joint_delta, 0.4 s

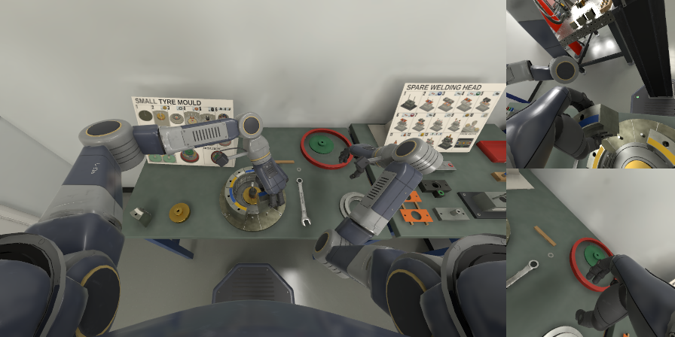R joints 10 23 26 104 16 -98 -40, 470 -344 172, 0 0 -100, 99 17 0, 54, tips 15 12 124, 24 81 126, 6 81 126, -10 40 66, -21 39 60. L joints 14 78 -94 81 118 -76 -82, 350 -47 183, -4 -3 -100, 80 60 -5, 34, tips 12 -23 124, 25 -71 125, 7 -72 125, -10 -43 56, -22 -42 51. Torso joints 704. Base. Head 0 56. Camera 106 -1 704, 56 0 -83, 0 -100 0

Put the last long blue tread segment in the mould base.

R500499501499501502499501t500499500i500500500m500500500r500500499l500500500 L473482486480490509482485t507459483i496524492m499523490r500500500l500500500 T501 B500500500
